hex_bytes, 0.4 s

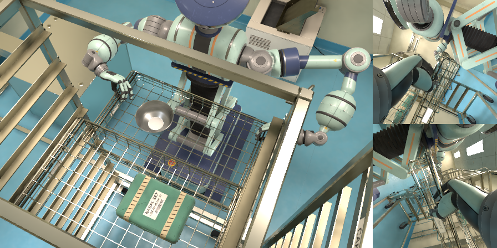R -284 1216 832, 19 73 -66, 91 -38 -16, 20, tips 15 34 125, 21 85 125, 4 53 126, -13 54 122. L 300 1193 618, -72 68 -15, 61 52 -60, 0, tips 16 -46 122, 21 -63 123, 5 -59 127, -12 -64 121. Camera 2044, 0 87 50, 100 0 0

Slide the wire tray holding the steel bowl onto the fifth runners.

7417D88767F08187E3FFF82C9777438017027E080A7997B77FD8877FA7938228287E97FB7D9FF4800800800800800800800800800800800800
